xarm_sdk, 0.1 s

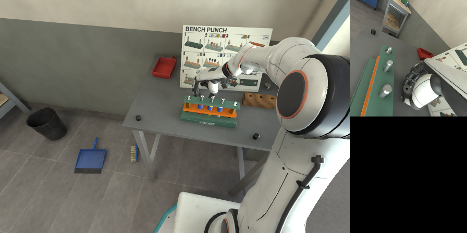R 615 144 23, 0 0 -100, 47 88 0, 25, tips 21 42 177, 34 88 178, 9 89 179, -14 57 94, -30 55 85. Base. Camera 16 171 597, 62 12 -78, 19 -98 0
arm.set_servo_cartesian([615.5, 143.7, 23.3, -179.8, -0.1, 152.0])
arm.set_gripper_position(158)
arm.move_thumb(21.5, 41.8, 176.6)
arm.move_index(33.9, 88.4, 178.3)
arm.move_middle(8.8, 88.6, 178.5)
arm.move_ring(-14.3, 57.0, 94.0)
arm.move_little(-30.4, 55.2, 84.7)
base.move(0.0, 0.0, 0.0)

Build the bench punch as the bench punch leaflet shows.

arm.set_servo_cartesian([615.5, 143.8, 23.3, -179.8, -0.1, 152.0])
arm.set_gripper_position(64)
arm.move_thumb(21.4, 42.4, 176.4)
arm.move_index(33.8, 84.2, 178.2)
arm.move_middle(8.8, 86.8, 177.5)
arm.move_ring(-14.3, 57.2, 94.1)
arm.move_little(-30.1, 55.4, 85.0)
